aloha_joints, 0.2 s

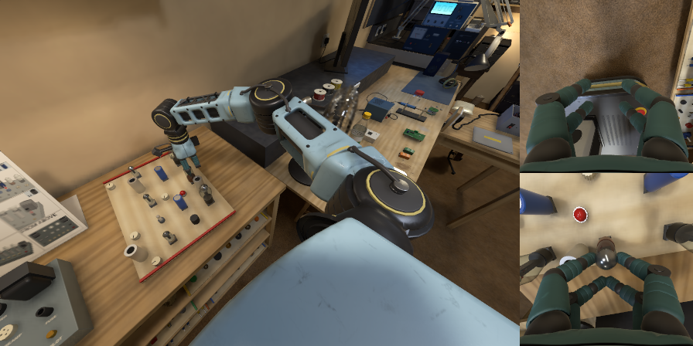R joints 93 28 -109 62 101 -76 49, 593 -203 908, 1 0 -100, 96 -27 1, 23, tips 19 -20 130, 19 20 131, -19 5 126, -19 -6 126. L joints -1 30 -87 41 -152 13 50, 51 316 418, -10 0 -99, 98 -17 -10, 40, tips 19 28 131, 19 -28 131, -19 -28 131, -19 27 131. Torso joints 703. Base. Head -47 50. Camera 105 -56 1399, 44 -47 -77, -73 -68 0
[-0.013, 0.522, -1.527, 0.721, -2.648, 0.229, 0.876, 0.36, 0.019, 0.028, 0.131, 0.019, -0.028, 0.131, -0.019, -0.028, 0.131, -0.019, 0.027, 0.131, 1.629, 0.487, -1.899, 1.089, 1.757, -1.321, 0.847, 0.21, 0.019, -0.020, 0.130, 0.019, 0.020, 0.131, -0.019, 0.005, 0.126, -0.019, -0.006, 0.126, 0.703, 0.000, 0.000, 0.000, -0.822, 0.874]

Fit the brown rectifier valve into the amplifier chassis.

[-0.015, 0.525, -1.523, 0.726, -2.653, 0.231, 0.879, 0.36, 0.019, 0.028, 0.131, 0.019, -0.028, 0.132, -0.019, -0.028, 0.132, -0.019, 0.028, 0.132, 1.715, 0.505, -1.877, 1.116, 1.787, -1.407, 0.851, 0.07, 0.019, 0.000, 0.122, 0.019, -0.012, 0.115, -0.019, -0.011, 0.117, -0.019, 0.010, 0.117, 0.703, 0.000, 0.000, 0.000, -0.822, 0.874]
